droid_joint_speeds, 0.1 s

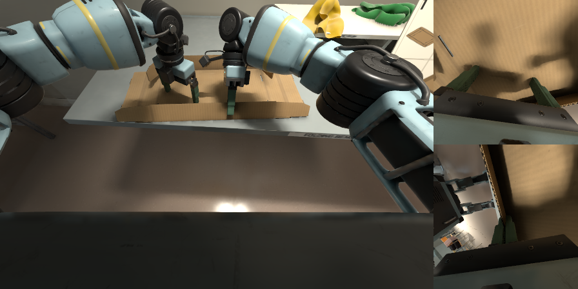R joints 119 2 -89 44 113 -112 -43, 538 -41 24, -59 4 -81, 81 2 -59, 2. L joints 125 21 -95 71 -87 86 -160, 620 122 15, 0 0 -100, -51 -86 0, 110. Torso joints 301. Base. Head 0 60. Camera 211 0 385, 50 0 -87, 0 -100 0

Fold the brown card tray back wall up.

[0.10, 0.54, 0.05, 1.28, -0.21, 0.61, 0.57, 1.00, -0.01, -0.01, -0.01, -0.01, -0.01, -0.01, 0.00, 0.00, 0.000, 0.000, 0.000, 0.00, 0.00, 0.00]
